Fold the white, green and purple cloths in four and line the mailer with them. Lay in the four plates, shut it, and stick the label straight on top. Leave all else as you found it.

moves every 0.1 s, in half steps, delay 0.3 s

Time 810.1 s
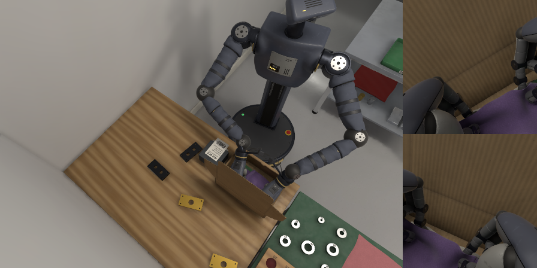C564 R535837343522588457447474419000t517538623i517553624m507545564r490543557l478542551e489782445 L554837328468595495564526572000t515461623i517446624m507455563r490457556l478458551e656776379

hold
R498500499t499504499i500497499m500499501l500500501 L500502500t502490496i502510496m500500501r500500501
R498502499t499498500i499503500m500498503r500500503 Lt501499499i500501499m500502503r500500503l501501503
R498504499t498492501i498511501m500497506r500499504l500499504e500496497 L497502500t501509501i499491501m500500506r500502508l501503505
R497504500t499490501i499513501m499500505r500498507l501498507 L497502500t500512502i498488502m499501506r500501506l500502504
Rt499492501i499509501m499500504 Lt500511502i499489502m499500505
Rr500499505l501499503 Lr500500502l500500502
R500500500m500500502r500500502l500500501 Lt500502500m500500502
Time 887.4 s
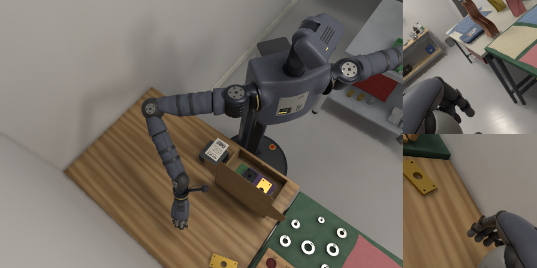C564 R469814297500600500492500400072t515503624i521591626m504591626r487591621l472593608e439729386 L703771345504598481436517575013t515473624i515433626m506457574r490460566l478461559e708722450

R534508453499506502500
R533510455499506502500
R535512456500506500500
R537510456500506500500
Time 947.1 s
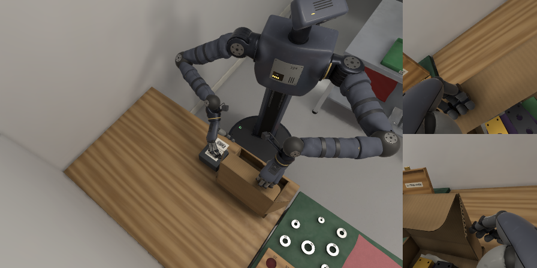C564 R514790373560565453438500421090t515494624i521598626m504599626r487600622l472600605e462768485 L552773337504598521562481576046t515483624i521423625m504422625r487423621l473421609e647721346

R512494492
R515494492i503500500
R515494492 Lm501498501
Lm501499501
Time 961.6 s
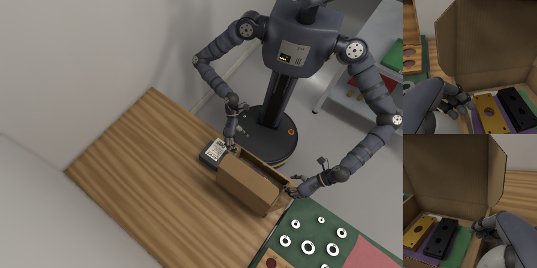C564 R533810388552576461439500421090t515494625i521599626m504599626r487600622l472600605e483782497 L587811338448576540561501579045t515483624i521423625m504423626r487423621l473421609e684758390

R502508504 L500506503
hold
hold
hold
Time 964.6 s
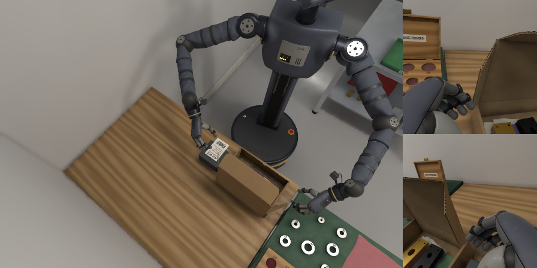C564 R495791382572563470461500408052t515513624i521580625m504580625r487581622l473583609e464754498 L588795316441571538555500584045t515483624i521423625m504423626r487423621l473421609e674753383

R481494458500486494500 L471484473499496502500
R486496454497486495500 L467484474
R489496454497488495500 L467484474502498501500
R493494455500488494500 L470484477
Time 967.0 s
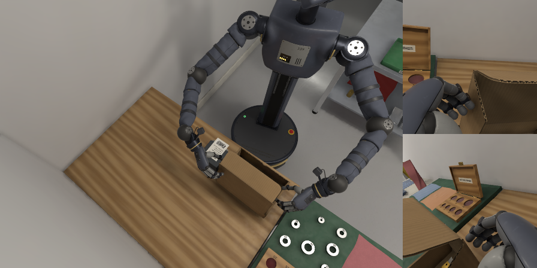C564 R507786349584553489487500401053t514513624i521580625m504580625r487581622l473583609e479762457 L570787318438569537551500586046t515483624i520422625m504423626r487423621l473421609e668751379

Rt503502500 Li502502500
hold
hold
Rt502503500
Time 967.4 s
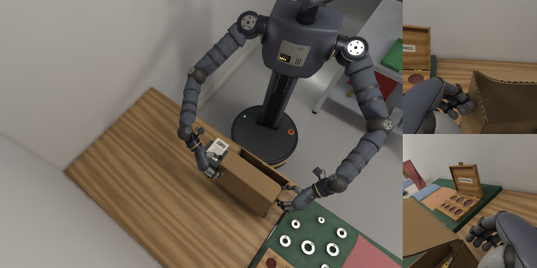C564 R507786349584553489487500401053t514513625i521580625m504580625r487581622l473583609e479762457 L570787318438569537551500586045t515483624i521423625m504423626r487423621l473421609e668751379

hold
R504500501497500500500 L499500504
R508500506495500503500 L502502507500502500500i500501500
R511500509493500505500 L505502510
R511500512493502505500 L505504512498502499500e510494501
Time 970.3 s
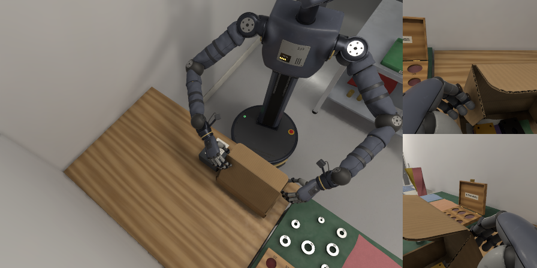C564 R517791360569566470490468406053t515512625i521581626m504580625r487581622l473583609e476769475 L579794328443573538556501583045t515483624i521423625m504423626r487423621l473421609e678752384

R509508508494500508500e497500510 L505508507i500501500
R509510508493500505500e497500510 L504508508498502499500
R508508509493500505500t500503499i499496499e499504510 L504508508
R508508509493500505500e502506510 L505508507
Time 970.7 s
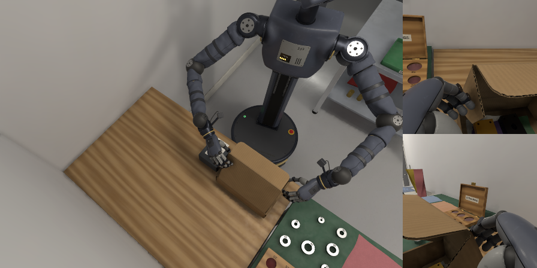C564 R518792361566567467492462408053t515512625i521581626m504580625r487581622l473583609e475770478 L580796330443573538556500583045t515483624i521423625m504423626r487423621l473421609e680752385

R509508508493500505500 L505508507501502498500
R508508509493500505500t500503500 L505508507
R506508508495500506500 L504508508498502499500
R506508508495500506500 L504508508
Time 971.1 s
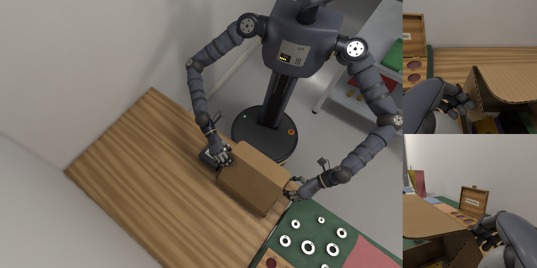C564 R519793363564568463493457410053t515513624i521581625m504580625r487581622l473583609e475771480 L581797331444574538557500582045t515483624i521423625m504423626r487423621l473421609e681752385

R506508508493500505500 L505508507
R506508508493500505500i500495500 L505510507500502500500i501501500
R508508506493500505500 L505510507
R508508506493500505500 L503508505500502497500
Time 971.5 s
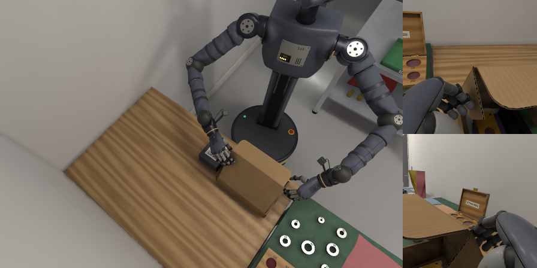C564 R521795364561569460495453412052t515513624i521581625m504580625r487581622l473583609e476772482 L582799332445574538558501582045t515483624i521423625m504423626r487423621l473421609e682753386

R505506504t501504500 L502504504
hold
Rt501504501
Ri500495500
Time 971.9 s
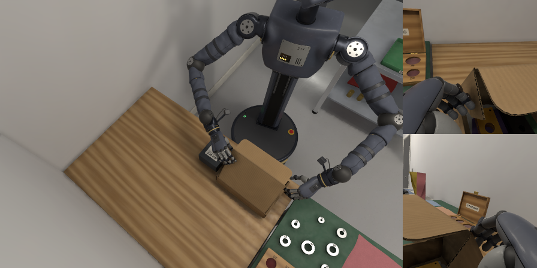C564 R522796366559569457497449414052t515513624i521580625m504580625r487581622l473583609e476773484 L583801333446575539558500581045t515483624i521423625m504423626r487423621l473421609e683753387

hold
hold
R503504503499500502500i500496500 L500502500t500504500i500496500m500496500r500496501l500496500
R506508505496500505500 L500506503t500512500i500486500m500487500r500487501l500490500
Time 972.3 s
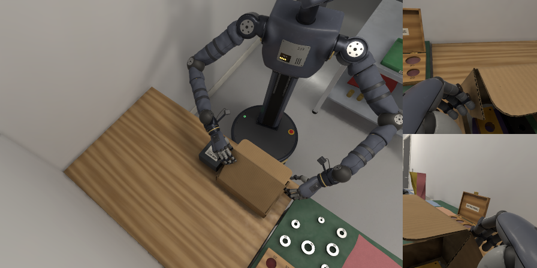C564 R522796366559569457497449414052t515513625i521580625m504580625r487581622l473583609e476773484 L583801333446575539558500581045t515483624i521423625m504423626r487423621l473421609e683753387

R509512511491500508500t500503499 L503514505500502500500t500514500i500481500m500486500r500486500l500488499
R512518513487500510500 L506520508498502499500i501482499
R514522514485500511500 L507524511498502499500i501488499l500496498
R513522516484500513500i500495500 L507524511498504499500i501493499
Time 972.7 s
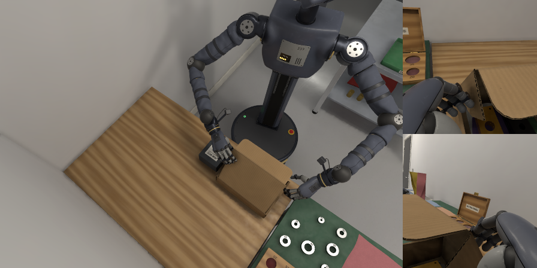C564 R522797367557569455498446416051t515514625i521581626m504580625r487581622l473583609e477774485 L584802334446575539559500581066t515493624i521412626m504412626r487412622l472411609e683754387

R513524516484498513500 L506524508498504499500
R514524514484498513500 L508524506498504499500i501499499
R509520511488500511500 L510514503497502497500i502501500
R505514507492498509500t501503500 L514500502493500496500i502502500e514486502
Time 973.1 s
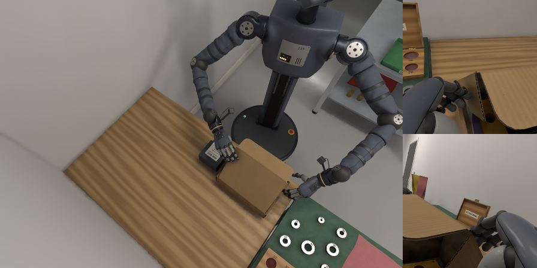C564 R525801370551568447504437422052t515514624i521581626m504580625r487581622l473583609e482781491 L586808336448576539560500580078t515498624i520402625m504409626r487408621l473410609e684756389

R502510504497496510500 L524490497488500495500i502503501
R502508504498496512500 L532484493484500494500i501504501
R502506501499494510500 L532482490483500496500i499504501
R502506501501494508500 L525480495481500497500i499504500
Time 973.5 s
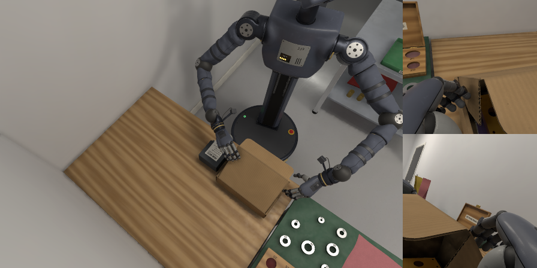C564 R526804372546568444510433427052t515514624i521581626m504580625r487581622l473583609e486785493 L589809336450579535561503579077t515498624i522403625m504409626r487408621l473410609e687754390

R502504501501496508500i500494499 L516480503483500496500
R502504501501496508500 L507478511483498496500
R502504501499496507500 L497474516483498496500
R502506501500496506500 L495470519484498497500
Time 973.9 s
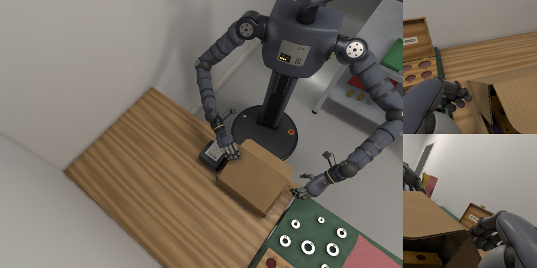C564 R526805372543571445517434427052t515514624i521580626m504580625r487581622l473583609e485784493 L595805335453585524561512579075t515498624i521408625m504409626r487408621l473410609e692750392

R502504501500496506500t501502500 L492468522483498499500
R500504503500498506500i500496500 L491468524483498499500
R500504503500498506500 L487470525483498499500
R500504503500498506500 L482472524483496499500
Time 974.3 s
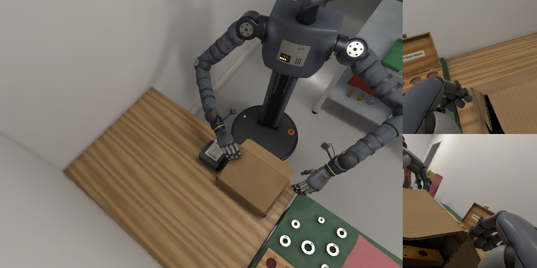C564 R526806372542573446523435428050t515514624i521579625m504580625r487581622l473583609e484783492 L594799338454588512560521577075t515498624i521409625m504409626r487408621l473410609e697746394

R499504502500496506500t500501500i499496500 L482478524484496497500
R500504500500496506500t499499500 L482482521484498497500
R500504500500498506500t499498500 L479490519486498498500
R500504500502498504500 L477496518486498498500
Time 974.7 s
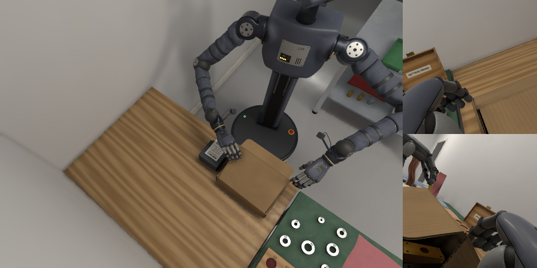C564 R526807373540575447527436428049t516515624i521580625m504580625r487581622l473583609e483782492 L591793343455589499558530576075t515498624i521409625m504409626r487408621l473410609e699747396

R500502500502498504500i500497499 L473500519484498500500
R499502502500498506500 L471502522484496500500e486530501
R500502503500498506500 L468504525486496498500e482534500
R502502501i501497500 L467502527486498498500
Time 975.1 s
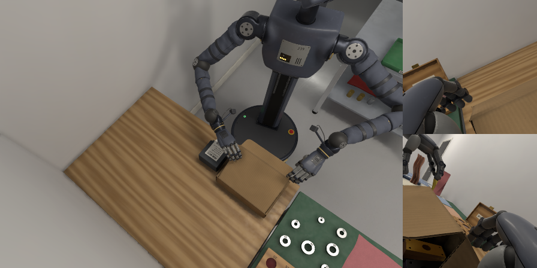C564 R526807373538577448530437428051t515514624i520579625m504580625r487581622l473583609e483782491 L586791347456589488557538573075t515498624i521409625m504409626r487408621l473410609e697752397

R502502501502498504500 L467504527486498498500
R500502500502496504500 L468506525486496498500
R500502500502496504500 L472506524488496498500
R500502500500498503500 L478506520492498501500
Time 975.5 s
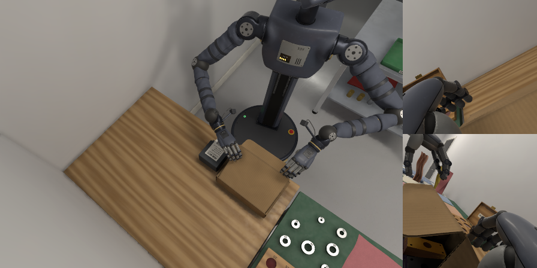C564 R526808373536578449533438428051t515514624i521580625m504580625r487581622l473583609e481781491 L579792352457588478556545570075t515498624i521409625m504409626r487408621l473410609e693760397

R500500500502498504500 L484506513494500500500
R500500500502498504500 L489510507496500499500
Ri500497501 L491516498
R500500500500498503500 L492522494
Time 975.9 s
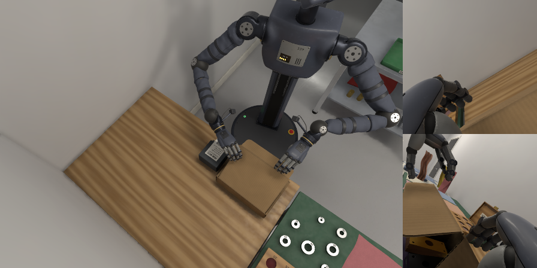C564 R526808373535580451536440429051t515514624i521580625m504580625r487581622l473583609e481780490 L574793356457586471555550567075t515498624i521409625m504409626r487408621l473410609e689767399

R499500502 L494520492
R499500502502500501500i500498500 L495514493
hold
hold
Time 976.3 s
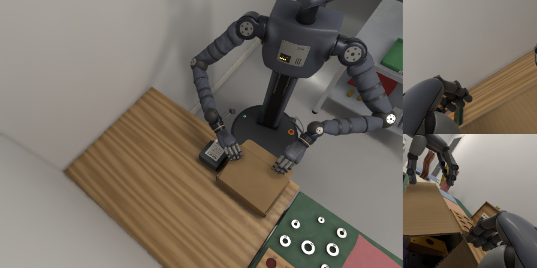C564 R526808373534580451538441429051t515514624i521579626m504580625r487581622l473583609e480779489 L573797355458586470555550567075t515498624i521409625m504409626r487408621l473410609e687769399

Ri500498499 L499500502
hold
hold
hold
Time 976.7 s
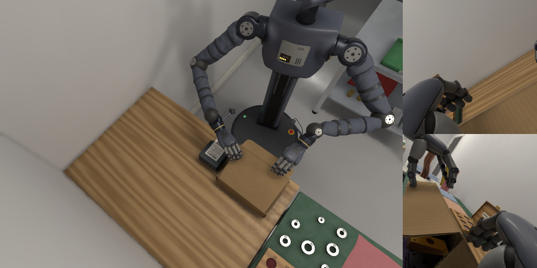C564 R526808373534581452537441428051t515514624i521580626m504580625r487581622l473583609e480779489 L572797355458586470555550567075t515498624i521409625m504409626r487408621l473410609e686770399

L500502500
L498506496
L497510495
L497512495
Ri499499500 L498512496
L498510496
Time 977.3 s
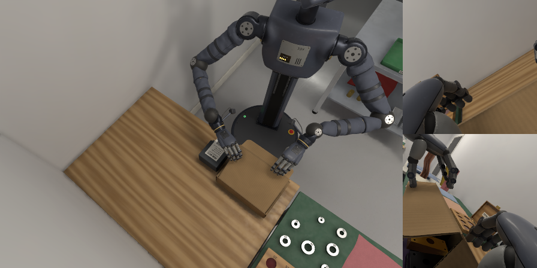C564 R526808373534581452537441428051t515514624i521580625m504580625r487581622l473583609e480779489 L572798354458586470555550567075t515498624i521409625m504409626r487408621l473410609e686770399

L497510495
Ri500499500 L497510495
L497510495
L497510495
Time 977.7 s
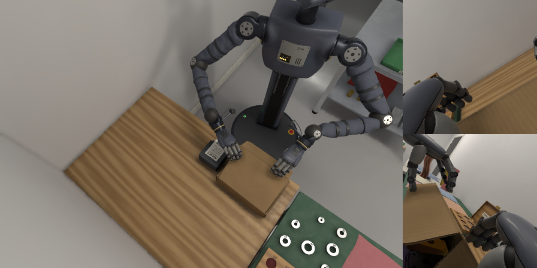C564 R526808373534581452538441428051t515514624i520580625m504580625r487581622l473583609e480779489 L572800353458586470555550567075t515498624i521409625m504409626r487408621l473410609e685771400

Ri501500500 L495510493
L495510493
Ri500501500 L495510493
L495510493
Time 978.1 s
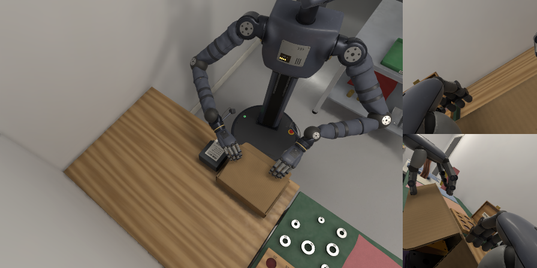C564 R526808373534581452538441428051t515514624i520579625m504580625r487581622l473583609e480779489 L571802352458586470555550567075t515498624i521409625m504409626r487408621l473410609e684772400

L494510492
L494510492
L492510491
L492510491
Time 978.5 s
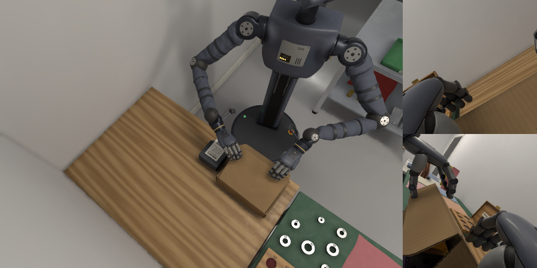C564 R526808373534581452538441428051t515514624i521580625m504580625r487581622l473583609e480779489 L570804351458586470555550567075t515498624i521409625m504409626r487408621l473410609e682773400

L492508491
L492506491t499499501
L493506489
L493506489t500497501e491498495
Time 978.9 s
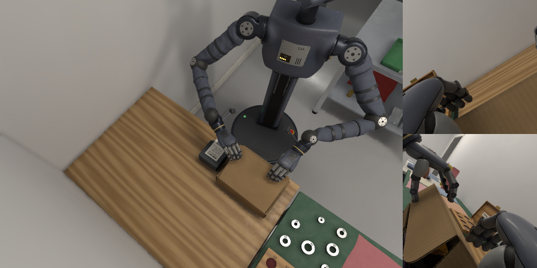C564 R526808373534581452538441428051t515514624i521580625m504580625r487581622l473583609e480779489 L569806350458586471555550567076t515499624i521409625m504409626r487408621l473410609e680774399

L491506489e491498495
L494506492t500495500
hold
Lt500494500
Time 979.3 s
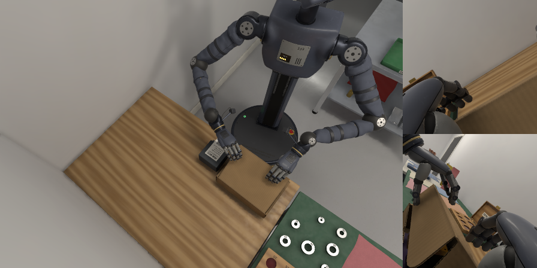C564 R526807374534581452538441428051t515514624i521580625m504580625r487581622l473583609e480779489 L567807348458586471555550567078t515501625i521409625m504409626r487408621l473410609e679774398

hold
Lt499494501
hold
hold
Lt500494500
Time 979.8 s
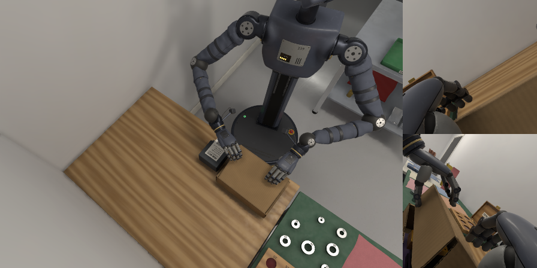C564 R526808374534581452538441428051t515514624i521580625m504580625r487581622l473583609e480779489 L567808347458586471555550567076t515500624i521409625m504409626r487408621l473410609e678774398

hold
R501502498500498503500 L498504496
R503504500 L497508495
R502506501499498504500 L497512495
R502508504499498507500 L497514497
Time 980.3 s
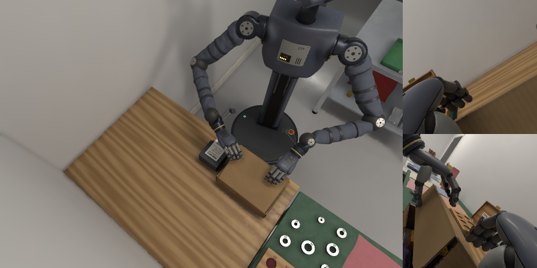C564 R526808373534581452538441428051t515514624i521580625m504580625r487581622l473583609e480779489 L567808347458586470555550567075t515498624i521409625m504409626r487408621l473410609e678774398

R502508504499496510500 L500514500
R502508501498496512500 L500514500t499497501
R503508503498496514500e491490495 L500512500
R505508504498496514500e490490497 L500512500
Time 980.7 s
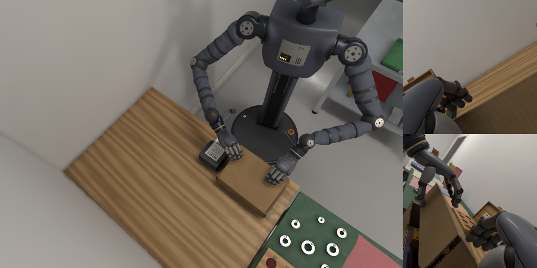C564 R527809374531582452542443429052t515514624i521580625m504580625r487581622l473583609e480778489 L566810347458586471555550567073t515497624i521409625m504409626r487408621l473410609e678775399

R503508503498496514500i501499500 L500512500
R502510504500496516500 L500512500t500497500
R502512504500494516500 L500510500t500497500
R505512504501494517500 L498510499t500497500
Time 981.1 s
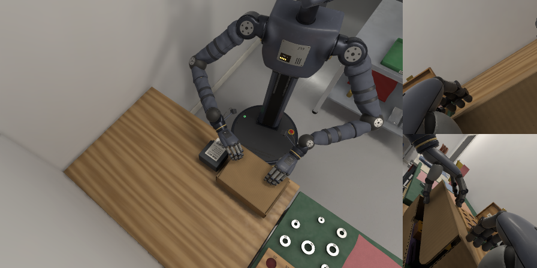C564 R527811375524584452549447431052t515514624i520581625m504580625r487581622l473583609e478777488 L567812348458586471555550567074t515497625i521409625m504409626r487408621l473410609e678777400

R505512504501496517500 L500508497
R503510503501496511500i501497500
R502508501500498506500
Ri501496500
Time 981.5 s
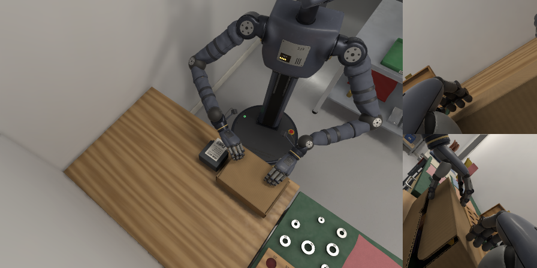C564 R527812375515587452558453433052t515514624i521582625m504580625r487581622l473583609e478776488 L567815348458586471555550567076t514500624i521409625m504409626r487408621l473410609e678778401

L498498499t500494501
hold
Ri501495501 Lt501493501
hold
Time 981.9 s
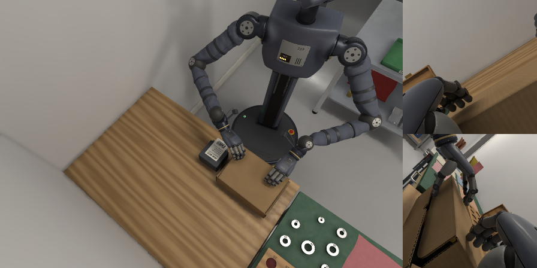C564 R527813376513587452560455434052t515514624i521582625m504580625r487581622l473583609e478776487 L567816348458586470555550567077t515500624i521409625m504409626r487408621l473410609e678778401

Lt501492500
hold
R500506503i501496499 L500496500
R500508503 L503494505t500492500
R502510501503498503500i501495499 L505492510
R503510503502498504500 L505492510
R500510503500498506500 L505492507
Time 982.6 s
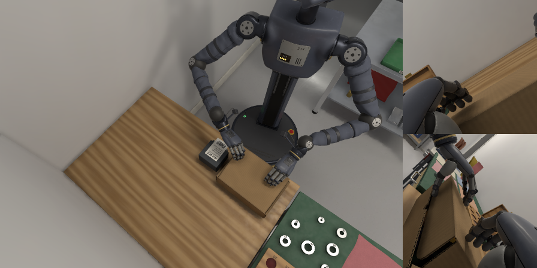C564 R527813376513587452560455434052t515514624i521581626m504580625r487581622l473583609e478776488 L567816348458586470555550567075t515499624i521409625m504409626r487408621l473409609e678778402

R500512503500498506500i500495500 L506490505
R500510503500498506500 L506492505t500496501
R500510503502498507500 L506492505
R502508501502498510500 L506490505t500501500
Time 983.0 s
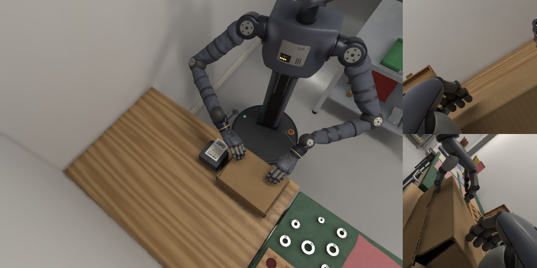C564 R527814376511587452562457435052t515514624i521581625m504580625r487581622l473583609e478777487 L569814350458586470555550567072t515495624i521409625m504409626r487408621l473409609e680778403

R502508501501498511500i500494499 L506490505t500504500
R502508501499498510500 L506490502t500505500
R502508501501498508500 L504490501501500498500t500504500
R500506503501498508500i500497500 L506490500
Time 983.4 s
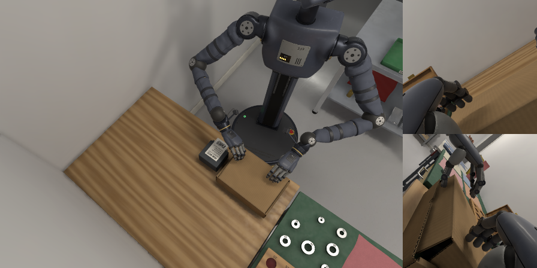C564 R528816376506588453565460435051t515514624i521580626m504580625r487581622l473583609e479777487 L570812351458586470555550567070t515493625i521409625m504409626r487408621l473409609e682777403

R500506503501500508500 L506490500501500498500
R500506503501500508500i501498500 L505490497503500500500
R502504501502498507500 L505490497506500500500
R500506500502498507500i501498500 L505490497507500498500
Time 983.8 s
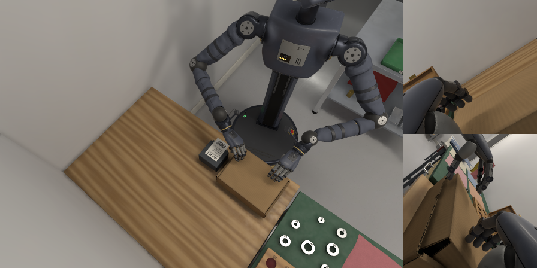C564 R528817377501588452568464436051t515514624i521579625m504580625r487581622l473583609e480778487 L571810351459586471555549567074t515498625i521409625m504409626r487408621l473409608e683775402

R500506500500500506500 L504490495507500495500
R502506501500500506500i500499500 L504490495507498495500
R502504501500498506500 L505490497507498498500
R502504501502498507500i500499500 L505492497507500498500e504478485
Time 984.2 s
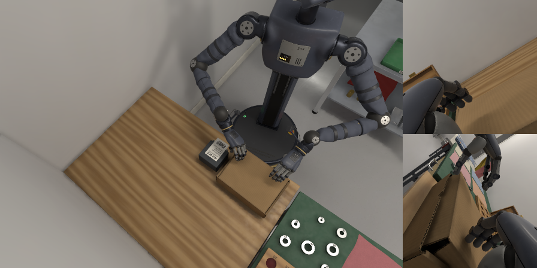C564 R528818377497588453570468436051t515514624i521578625m504580625r487581622l473583609e480779486 L573808351460588474556546569074t515498625i521409625m504409626r487408621l473409608e684772399

R500506500501500508500i501500500 L507492495508500496500
R503506500499500507500 L505490494508500496500
R502506501501498508500 L504490495507500498500
R502506501502498507500i500500501 L505490494504500498500
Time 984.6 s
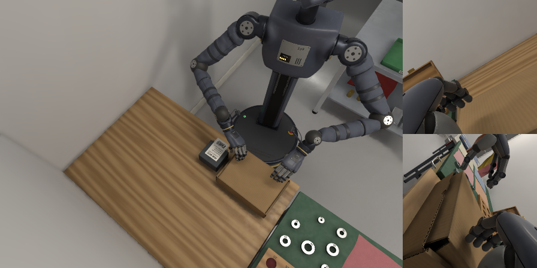C564 R528818377493588453572472437051t515514624i521579625m504580625r487581622l473583609e481779486 L574806350462590478556541572074t515498625i521409625m504409626r487408621l473409608e685767396

R503506500501500508500 L505492494504500498500
R503506500501500508500 L505492494504500498500
R503506500501500508500i500501500 L506492492506500500500
R503506500501500508500 L506492492506500500500
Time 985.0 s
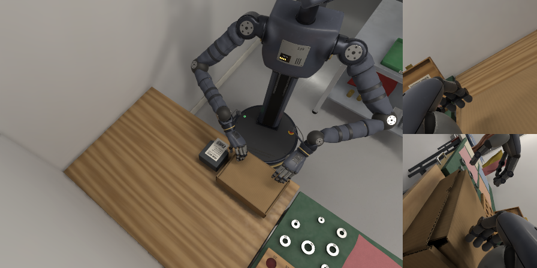C564 R528819377489588453574476437051t515514624i521579626m504580625r487581622l473583609e482780485 L575804349464591482557537573074t515498625i521409625m504409626r487408621l473409608e685765395

R503508500502500510500 L504492493504500498500
R503508500501498511500 L504494493504502498500
R501506498501498511500 L505494491506502500500
R500504500501500508500i501501500 L502494491
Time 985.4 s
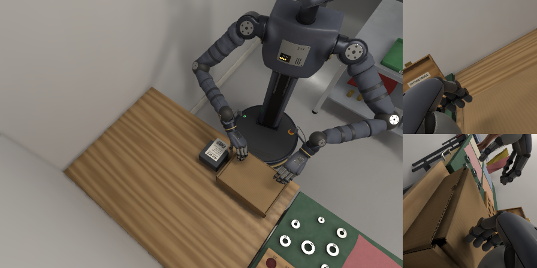C564 R528820377483587454575481437051t515514624i521579626m504580625r487581622l473583609e483781485 L576802348464592486557534575074t515498625i521409625m504409626r487408621l473409608e686762393

R500502500 L501496496
Ri500501499
hold
hold
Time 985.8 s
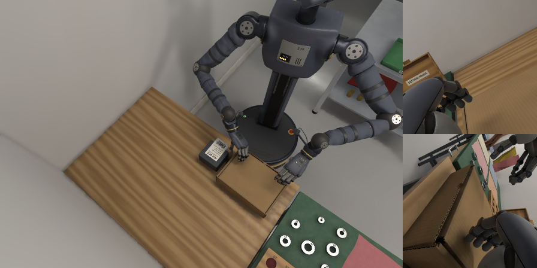C564 R528821377478586454577486437051t515514624i521580626m504580625r487581622l473583609e484782484 L577801346465593489558531575074t515498625i521409625m504409626r487408621l473409608e686760392

hold
Ri501500501
R500502500
R500504500
hold
R500506500
R500506500
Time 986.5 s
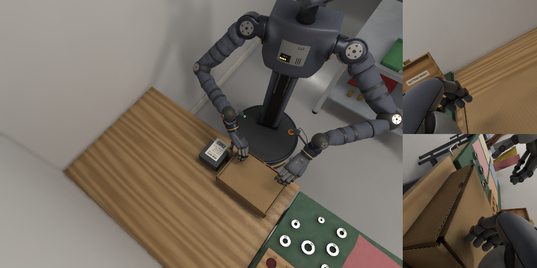C564 R528821377478586454577486437052t515514624i521580625m504580625r487581622l473583609e484782484 L577801346465593488558531575074t515498625i521409625m504409626r487408621l473409608e686760392

hold
R500504500
R500506500
R500506500
